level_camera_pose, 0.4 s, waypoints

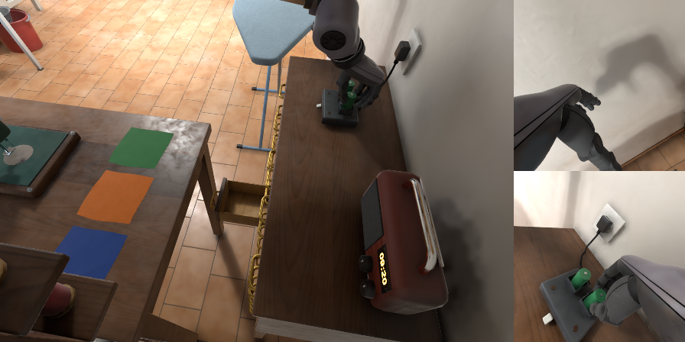R 240 429 525, 0 100 0, 96 0 28, 17, tips 14 32 124, 22 64 126, 5 63 126, -12 56 122, -30 57 110. L 335 214 1160, 0 100 0, -99 0 15, 96, tips 15 12 123, 26 -105 124, 5 -106 125, -16 -106 122, -40 -102 103. Base. Camera 1406, 2 82 57, 100 -2 0
R560607381500600500596500528017t500500500i500500500m500500500r500500500l500500500 L584554540500600500401500515096t500500500i500500500m500500500r500500500l500500500 B500500500

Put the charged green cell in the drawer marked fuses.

R560603381500600500596500528002t505531486i498479493m500490496
